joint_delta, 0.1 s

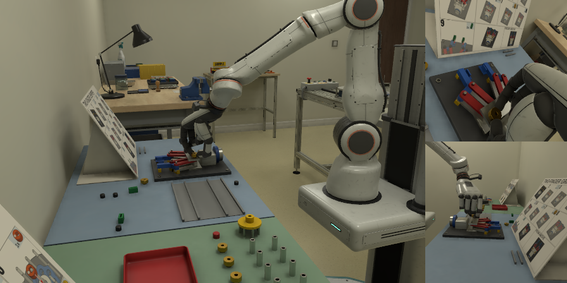R joints 26 -3 128 -54 38 62, 478 -277 871, 1 0 -100, 42 -91 0, 6, tips 20 46 153, 26 84 155, 9 63 90, -14 59 80, -31 59 73. Torso joints 387. Base. Camera 765 870 1264, -28 -92 -28, -96 29 -2

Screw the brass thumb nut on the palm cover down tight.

R471519479450583584494t507515493i503485492m500501499r499501499l501500500 B500500500
